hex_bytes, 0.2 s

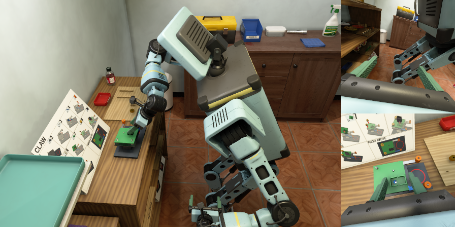R -227 868 965, -65 75 12, 12 -5 99, 56. L 111 1087 701, 11 27 96, 99 -1 -11, 110. Base. Camera 1839, -3 63 77, 100 4 0

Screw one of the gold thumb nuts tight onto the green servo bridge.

87192D7C680B71D7F77D8800800800800800800000800800800
